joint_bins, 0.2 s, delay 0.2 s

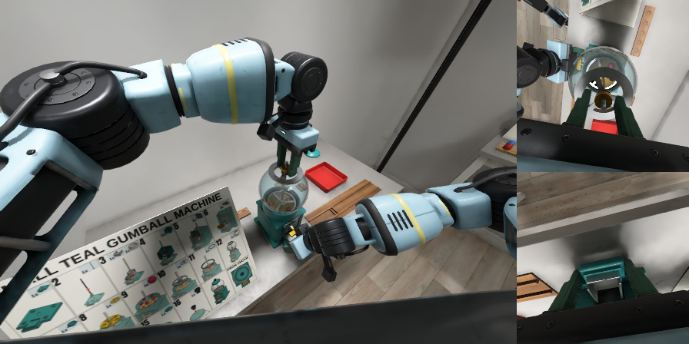R joints 94 45 -119 129 -143 58 -105, 370 -148 20, 37 20 -91, -46 89 0, 64. L joints 119 -8 -96 65 109 -91 9, 450 -106 285, 0 0 -100, 89 45 0, 36. Torso joints 502. Base. Camera 117 -6 574, 74 -6 -67, -8 -100 0

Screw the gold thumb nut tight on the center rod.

128 128 128 128 128 128 128 121 131 128 123 128 133 132 204 84 128 128 128 128
